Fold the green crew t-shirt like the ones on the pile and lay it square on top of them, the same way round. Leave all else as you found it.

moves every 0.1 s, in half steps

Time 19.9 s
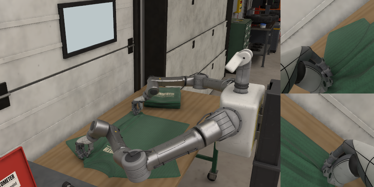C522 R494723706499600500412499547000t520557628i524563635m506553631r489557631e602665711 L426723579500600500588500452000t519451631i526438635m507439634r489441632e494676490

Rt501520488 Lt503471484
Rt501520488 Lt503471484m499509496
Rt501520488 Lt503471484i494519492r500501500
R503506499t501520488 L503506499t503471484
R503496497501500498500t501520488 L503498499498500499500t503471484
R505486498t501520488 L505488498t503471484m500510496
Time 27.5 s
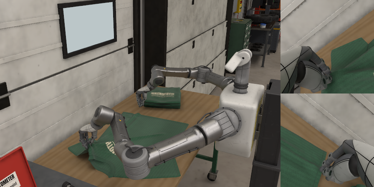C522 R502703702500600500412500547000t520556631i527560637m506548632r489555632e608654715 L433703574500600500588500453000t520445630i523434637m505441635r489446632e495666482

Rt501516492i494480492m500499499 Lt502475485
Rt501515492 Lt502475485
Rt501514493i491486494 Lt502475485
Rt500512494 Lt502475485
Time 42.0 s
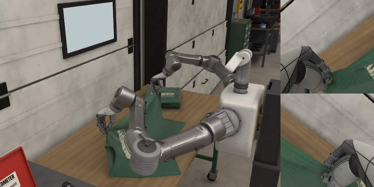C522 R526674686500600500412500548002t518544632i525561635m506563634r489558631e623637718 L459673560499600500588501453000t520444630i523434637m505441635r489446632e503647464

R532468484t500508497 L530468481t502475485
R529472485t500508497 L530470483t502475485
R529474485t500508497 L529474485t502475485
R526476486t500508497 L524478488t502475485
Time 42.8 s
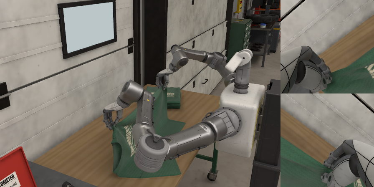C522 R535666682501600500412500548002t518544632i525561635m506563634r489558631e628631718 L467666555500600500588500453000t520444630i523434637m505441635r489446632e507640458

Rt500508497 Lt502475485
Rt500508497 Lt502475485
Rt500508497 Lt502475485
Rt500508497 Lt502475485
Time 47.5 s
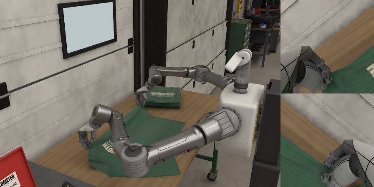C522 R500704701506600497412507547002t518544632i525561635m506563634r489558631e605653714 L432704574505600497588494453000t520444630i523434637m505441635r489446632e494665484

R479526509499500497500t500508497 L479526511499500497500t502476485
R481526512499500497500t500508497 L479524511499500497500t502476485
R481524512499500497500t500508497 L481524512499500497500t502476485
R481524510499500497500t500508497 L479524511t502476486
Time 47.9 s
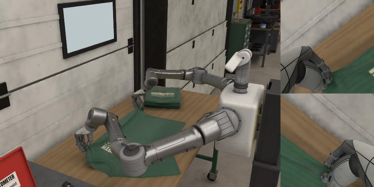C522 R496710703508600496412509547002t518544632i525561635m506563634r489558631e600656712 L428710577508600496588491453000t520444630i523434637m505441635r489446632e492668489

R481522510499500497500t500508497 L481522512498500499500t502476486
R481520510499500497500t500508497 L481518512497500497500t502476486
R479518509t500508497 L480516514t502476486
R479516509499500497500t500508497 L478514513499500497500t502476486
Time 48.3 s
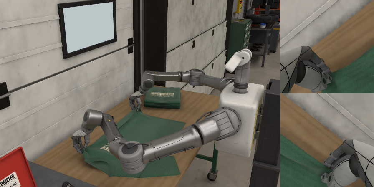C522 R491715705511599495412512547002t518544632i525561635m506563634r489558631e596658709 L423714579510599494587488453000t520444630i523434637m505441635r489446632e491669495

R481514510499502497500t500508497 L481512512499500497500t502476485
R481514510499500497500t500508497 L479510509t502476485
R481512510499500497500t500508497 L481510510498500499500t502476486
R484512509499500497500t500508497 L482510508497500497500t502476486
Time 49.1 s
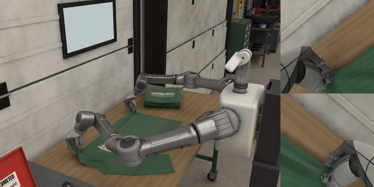C522 R484720709515599492413517547002t518544633i525561635m506562634r489558631e586661703 L415719583514599492587484453000t520444630i523434637m505441635r489446632e488670508

R493504506t500509497 L492502504t502476486
Rt500509497 L499500502t502476486
R503496499502500501500t500509497 Lt502476486
Rt500509497 L503496499500500500500t502476486
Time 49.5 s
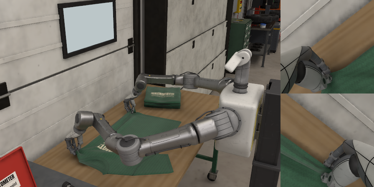C522 R483721710516598492413518547002t518544633i525561635m506563634r489558631e585661703 L414719584514599492587483453000t520444630i523434637m505441635r489446632e488670509

Rt500509497 Lt502476486
Rt500509497 Lt502476486
Rt500507498i499494498 Lt502479488i499526489m500509496r500499500
Rt499501499i499498499m501500500r500503500 Lt499494497i500516494m501503498r500495500
Rt499494501i500502500m501502501r500507500 Lt497513503i502505498m501496500r500492500
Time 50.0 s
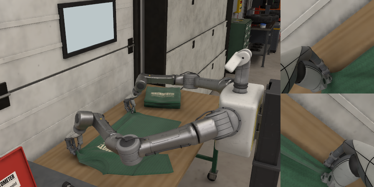C522 R483721710516598492413517547002t518544633i525562635m506563634r489558631e585661703 L414719584515599492587483453000t520445630i520433637m505441635r489444631e488670510

Rt499492501i500503500r500507500 Lt496520504i503502498m501493500r500491500
Rt499492502i501504501m500502501 Lt496522505i502503498m501493501r500493500
Lt497517503m501495501
Rt500499500i500501500 Lt499505501i501499500m501499501
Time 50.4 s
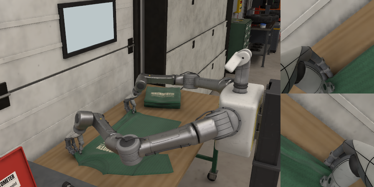C522 R483721710516598492413517547014t516535635i525566636m507565635r489565631e585661703 L414719584515599491587483453014t516466635i525436635m506434635r489435631e488670510

Rt500501500 Lt500499500
R500498500t500498500i500502500m500503500r500503500 L502498501t500500499i500496501m500498500r500496500
R497496501501500503500t499494500i500506500m500506500r500507500 L499496502501500503500t499504499i500493500m499494499r500493500
R495494502502500505500t500497500i500503500m500503500r500504500 L497494503502500505500t500502500i500497500m499497500r500497500
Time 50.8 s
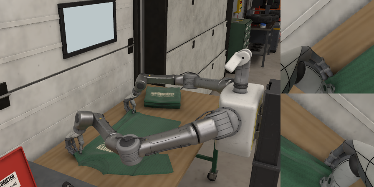C522 R482721710515599492413517547018t516533635i525568636m507568635r489568631e584661702 L414719584514599492587484453019t516467634i525432636m507432635r489431631e488670510

R495492502504500508500t499496500i500505500m500505500r500505500 L495494502504500506500t499504500i500496500m500496500r500496500
R492492504505500508500t500499500i500501500m500501500r500501500 L497492503505500508500e502500494
R489492507507500511500t499496500i500504500m500505500r500504500 L499492502507500511500t499505500i500494500m500495500r500495500
R486488508506500513500t500498500i500501500m500501500r500501500 L500488500506500513500t500502500i500498500m500498500r500498500
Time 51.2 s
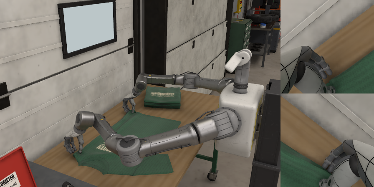C522 R480719711509599496412510547025t515530634i525572635m507572635r489572631e585661703 L412718585508600495588490453027t515471634i525428636m507428635r489427631e488670507

R486484508505500510500t499495500i500504500m500505500r500504500 L499484502507500511500t499504500i500496500m500496500r500496500
R488476508505500510500t500498500i500502500m500501500r500501500 L497476501505500508500t500502500i500498500m500498500r500498500
R492468505505500510500t499495500i500505500m500505500r500505500 L497468501505500508500t499505500i500495500m500495500r500495500
R497456501t500499500i500501500m500501500r500501500 L500456500504500508500t500502500i500498500m500498500r500498500
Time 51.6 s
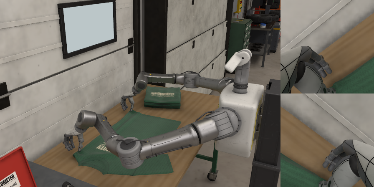C522 R477715713502600499412502547033t515526634i525575635m507575635r489576632e586660704 L411714586501600499588498453035t514475634i525424636m506424635r489423631e489670504

R501446498501500503500t499496500i500504500m500504500r500504500e496488499 L504446500t499505500i500496500m500496500r500496500
R506448496t500499500i500501500m500501500r500501500e500486500 L508446496t500502500i500498500m500498500r500498500
R514464492t499495500i500505500m500505500r500505500 L515462495t499505500i500495500m500495500r500495500
R522472487t499493500i500507500m500507500r500507500 L522474491t499507500i500493500m500493500r500493500
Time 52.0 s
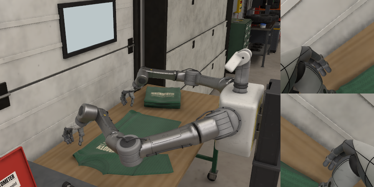C522 R477706713500600500412501547039t514524634i525578635m507578636r489579632e587656705 L412705585499600500588501453042t514478634i525420636m507420635r489419632e488666502

R531474486t498490500i500510500m500510500r500510500 L528476487t498510500i500490500m500490500r500490500
R537472482t498489500i500511500m500511500r500511500 L534474483t498511500i500489500m500489500r500489500
R543474477t498489500i500511500m500511500r500511500 L539474480t498511500i500489500m500489500r500489500
R548476473500500500500t498489500i500511500m500511500r500511500 L544474478t498511500i500489500m500489500r500489500
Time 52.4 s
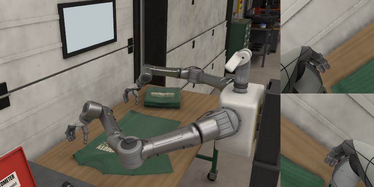C522 R484701709500600500412500547065t512511635i525592636m507592636r489592632e594653709 L418699582499600500588501453068t512491634i525407636m507407636r489406632e490664496

R554476471t498490499i500510500m500510500r500510500 L550476474t499509500i500492500m500491500r500491500
R561478469t499493499 L558478470i500495500
R566482465 L563480468
R570484462 L568486466e516484451
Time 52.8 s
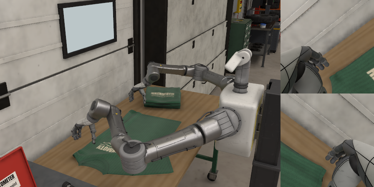C522 R494697703500600501412499547084t511501634i525601636m507601636r489602632e603650713 L428695577499600500588501453085t510500634i525399636m507398636r489397632e493663486

R574488461 L573492463e520484448
R579492461 L578496463
R582498458 L580500462
R581502455 L583504460
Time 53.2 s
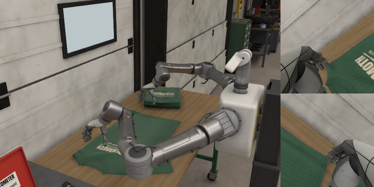C522 R512695694499600501412499547085t510501634i525602636m507602636r489602632e615648717 L445694569498600500588501453086t510500634i525398636m507398636r489397632e498660473

R579506455 L584508459
R577508458 L581508460
R574508461 L575510460
R568512466 L567510463
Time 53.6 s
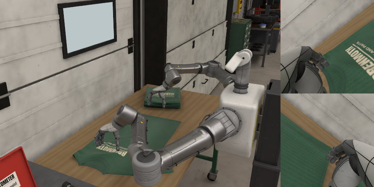C522 R527697685499600501412499547085t510500634i525602636m507602636r489602632e625646719 L461696560499600500588501453086t510500634i525398636m507398636r489397632e505658461

R561512467 L559512468
R545510476 L543510477
R524506488 L521506489
hold
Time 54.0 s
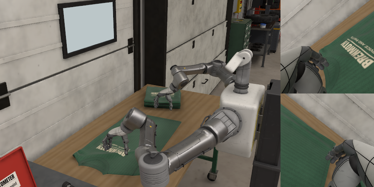C522 R537699680500600500412500547085t510500634i525602636m507602636r489602632e630645719 L470698556499600500588501453086t510500634i525398636m507398636r489397632e510656455

hold
hold
R502510501t500502500i500498500m500498500r500498500 L504508500t500498500i500502500m500503500r500503500
R502522501t500506501m500499500 L507522498i500501500m500501500
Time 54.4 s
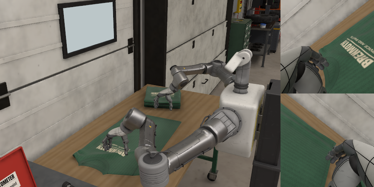C522 R536699680500600500412500547085t510501634i525601636m507602636r489602632e630645719 L470698556499600500588500453086t510500634i525398636m507398636r489397632e510656455

R504536501500498500500t500502500i500499500r500500499 L511534498500498500500t500486501i499507501m500504500
R506544502t500502500r500499500 L513542499t500499500i500501500m500501500
R507546505500498500500t500506500i500497500m500498500 L516546497500496500500t500496500i500502500m500502500
R507548505500498500500t500499500i500499500m500499500r500499500 L516548497t500488499i500507499m500505499
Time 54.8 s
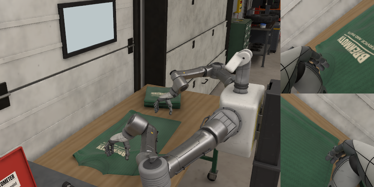C522 R537708681501600500411501546079t511505634i525600636m507600636r489600631e631649719 L472707555500600500589500454076t511494635i525402636m507401636r489400632e511662455

R507548505 L512546496t499503499i500498499m500500499
R507546503500498500500 L510546495500498500500i500497499m500499500
R506538502 L510540495
R504530501500498500500 L510534497e504518500
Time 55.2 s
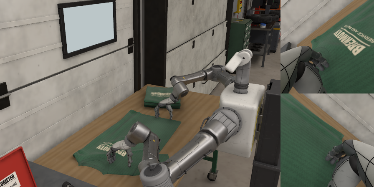C522 R538718682501600500411501545080t511503634i525599636m507599636r489600631e632654719 L474717555500600500589500455078t511496634i525401635m507401635r489400632e513668455

R502516501 L505518498
hold
hold
hold
R503500499 L503500499
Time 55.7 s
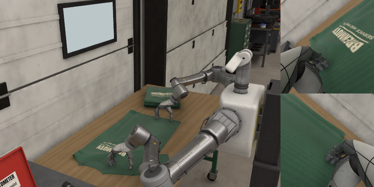C522 R538720682501600500410501544080t511503634i525599636m507599636r489600631e632655719 L475719554500600500589500455080t511497634i525401635m507401635r489400632e513669454

R503506499 L502506501
R503510499 L502510501
R500508500 L502510501
R500506500 L503508499
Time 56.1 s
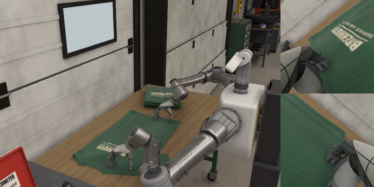C522 R538722682501600500410501544080t511503634i525599636m507599636r489600631e632656719 L475721555500600500589500455080t511497634i525401635m507401635r489400632e513670455

R503506499 L503506499
R503498499 L503498499
hold
hold
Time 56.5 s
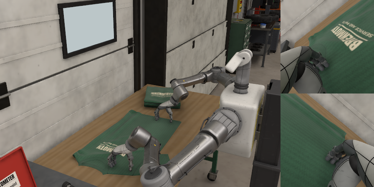C522 R538722682501600500410501544080t511503634i525599636m507599635r489600631e632656719 L475722555500600500589500455080t511497634i525401635m507401635r489400632e514670455

hold
Rm499500500
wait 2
R503500499 L500500500
R503502499 L500502500
R502504501 L502504501
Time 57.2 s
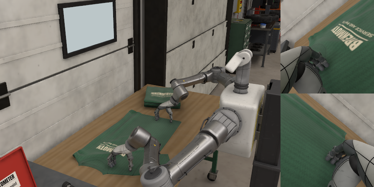C522 R538722682501600500410501544080t511503634i525599636m506600635r489600631e632656719 L475722555500600500589500455080t511497634i525401635m507401635r489400632e514671455

Rm500499500 L503504499
R502502501500500500500 L503504499
Rr500499500 L502504501t500499500i500503500m500501500
R500504500r500497500 L500506500t500497500r500503500
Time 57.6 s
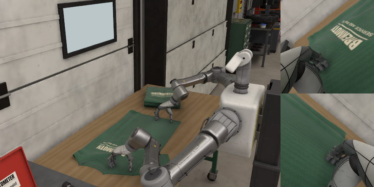C522 R538723682500600500410500544080t511503634i525599636m506599635r489600631e632656719 L475723555499600500589500455079t511497634i525401635m506401635r489400632e514671455

R497504501t500507500i500497500m500498500r500494500 L497504501t500491500i500506501m500502500r500507500
R497504503t500513500i499494500m500496500 L497504501t501484500i500509501m500505500r500508500
R497504503t501517500i499491500m500495500 L495504502t501482499i499511500m500506500r500506500
R497504503t501516499i499490500m500493500r500496500 L495504502t501484499i499511500m500506500r500505500
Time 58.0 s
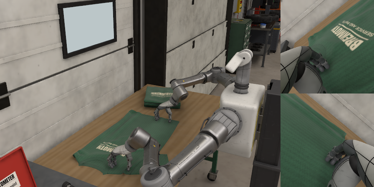C522 R537723682500600500410500544070t512510634i525596636m506596635r489594631e632657719 L474723555499600500589501455066t512488634i525407636m506405635r489407632e513672455

R495504502t500514499i500489500m500492500r500494500 Lt500487499i500511499m500507500r500506500
R495504502t500512498i500489499m500491500r500492500 L497504501t500491499i500510499m500508500r500508500
R497504503t500510498i500489499m500491500r500491500 L497504501t499495499m500507500r500509500
R497504501t500508499i500490499m500492500r500491500 L495504502t499497500i500506500m500506500r500508500
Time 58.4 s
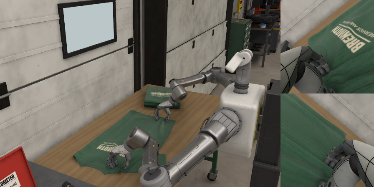C522 R536723683500600500410500544042t515527633i524584635m506586635r489586631e631657719 L473723556499600500589501455040t515473633i524419635m507415635r489416632e513672456

R497502501t499504500m500493500r500492500 L495504502t499500500m500505500r500507500
R497502501t499502500i500494500m500495500r500494500 L497502503t499501500
R496504500t499501500m500496500r500495500 L497504501t499500500i500502500m500503500r500504500
R495504502t499502500i500496500m500496500r500495500 L497504501t500495499i500504499m500503500
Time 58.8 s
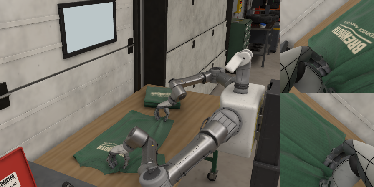C522 R535723684500600500410500544031t515531633i524577635m506578634r489577631e631657719 L472723556499600500589501455036t515474633i524424635m507420634r489423632e512672457

R495504502t499501500r500496500 L497504503t500492499i500504500m500503500r500502500
Rt500506499i500495500m500496500r500497500 L495504502t500489498i500506499m500504500r500502500
R497504501t500508498i500495499m500496500r500497500 L495502502t500491499i500506500m500504500r500502500
R497504503t500510498i500494499m500496500 L497504501t500492498i500506499m500503500r500503500
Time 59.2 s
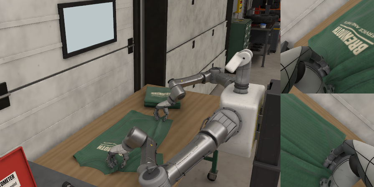C522 R534723684500600500410500544022t516535632i524572634m506573634r489572631e630657719 L470723557499600500589501455021t516464632i524429634m507425634r489426632e512673457

R497504503t500508498i500494499m500496500r500497500 L497504501t499494499i500505499m500503500r500504500
R497504501t499506499r500497500 L497504501t499495499i500505499m500503500r500504500
R497504501t499504499i499496500m500498500r500497500 L497502501t499496499m500503500
R497504501t499504500i499496500m500498500r500497500 L497502503t499496499i499504500r500503500
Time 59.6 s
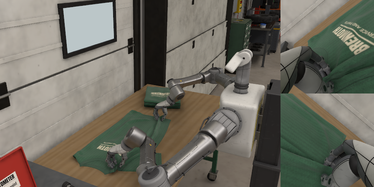C522 R532723685500600500410500544010t517542631i524567634m506569634r489569631e629658718 L469723557499600500589501455012t517460631i525433633m506429634r489430632e511673458

R497504503t499504499m500498500r500497500 L495504502t499496499i499504500m500502500
R497504503t499504499i500496499m500498500r500497500 L495504502t499496499r500503500
R497504503t499505498m500497500r500497500 L495504502t499495499i500503500m500502501
R495504502t499505499 L495504502t499494499r500502500
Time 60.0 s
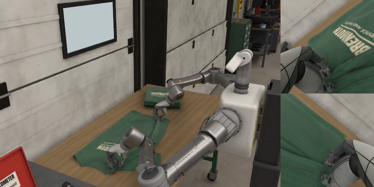C522 R532723685500600500410500544006t518543631i524564633m506566633r489566631e628658718 L469723558500600500589500455009t517460631i524436633m506432633r489433632e511673459

R495504502t499505499i500497500 L495504502t500494499i500503500r500502500
R495504502t499505499r500499500 L495504502t500493498i500503499m500501500r500503500
R494504504t500506498i500496499m500498500r500498500 L495504502t500492498i500504499m500502500
Rt500507498 Lt500492498
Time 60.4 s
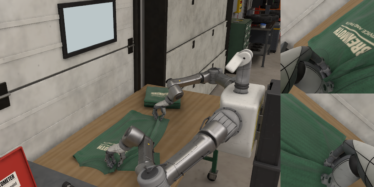C522 R530723686501600500410500544005t517543632i524563634m506565634r489564631e628658718 L467723558500600500589500455008t517460632i524437634m506434634r489435632e510674460

Rt500507498 Lt500492498
Rt500507498m500498500r500499500 Lt500491498i499505499m500502500r500502499
Rt500507498 L500504500t500491497
Rt500507498i499496500 Lt500491497r500503499
Rt500507498r500499500 Lt500490497i499506498m500503499
Rt500508498i499495499m500498500 Lt500490497
Rt500509497m500497499r500498500 Lt500490497
Rt500509497i500495498 Lt500490497
Rt500509497m500497499 Lt500490497
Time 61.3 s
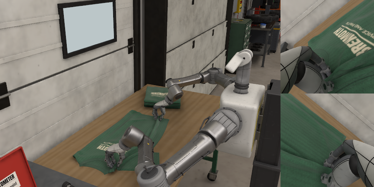C522 R530723686500600500410500544004t517543632i524562634m506563634r489561631e627658718 L467723559500600500589500455007t517459633i524438634m506435634r489438631e510674460

Rt500509497 Lt500490497
Rt500509497 Lt500490496r500502500
Rt500509497 Lt500490496
Rt500509497 Lt500490496
Rt500509497 Lt500490497
Rt500509497 L501502498t500490497
R502502501t500509497 L501500498t500490497
R502500501t500509497 L500498500t500490497
R502498501t500509497 L502496501t500490497
R502494501t500509497 L502494501t500490497
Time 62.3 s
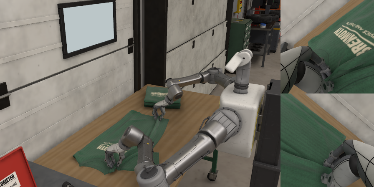C522 R530723686501600500410501544004t517543632i525562634m506563634r489560631e628658718 L467723559500600500589500455006t517459633i524437634m506435634r489438632e510673460

R502492501t500509497 L501490498t500490496
R500488500t500509497 L498486499t500490496
R496482500t500509497m500496499 L495480502t500490496i500507498
R492478504499502502500t500509497 L492476504t500490497
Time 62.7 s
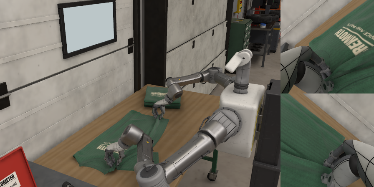C522 R530721686501600500410501544004t517543632i525562634m506563635r489560631e627657718 L466721559500600500589500455006t517459632i524437634m506435634r489438632e509672460

R492476505t500509497i499494499r500499500 L490474505501498498500t500490497
R491474507t500510497 L488474504t500490497
R489472507t500510496 L487470506500500500500t500489497m500503500
R488470508t501511497i499493498m500495499r500499500 L485470505t501489497r500502500
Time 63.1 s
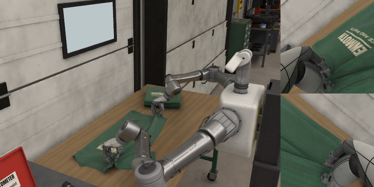C522 R527715688500600500411500545003t517543633i525562635m506563635r489559631e626654718 L464715560501600500590499456006t517459633i525438635m507436634r489438632e508669461

R486470508t501511496 L485470505t501489496m500503499
R486470510t501511496m500495498r500499500 L483470506t501488496i499508498m500504499r500503500
R484468509t501512496i499492497m500495498r500498500 L482470508t501488496
R484466509t501512496 L482468508t501489496
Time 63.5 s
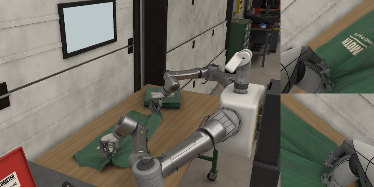C522 R524709690500600500411500545003t517543633i525562635m507562635r489558631e625652718 L460709562501600500590499456005t517459633i525438635m507436635r489440632e505667464

R484464509t501512496 L482466508t501488496i498509497
R483464511t501512496 L481466510t501487496m500504499r500502499
R481466510t501512496 L479464509t501487496
R479466511t501512496m500494498 L479464509t501487495r500503499
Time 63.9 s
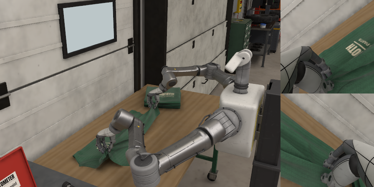C522 R520702692500600500411500545003t517543633i525562635m507562636r489557631e622649718 L455703564501600500590499456005t517459634i524438635m507437635r489440632e503664466

R478466513t501512496 L479462511t501487495i499509497
R480464514t501512495 L478464513t501487495m499504498
R478464513t501513495i499492497r500499500 L478464513t501487495
R479466511t501513495 L476464512t501487495
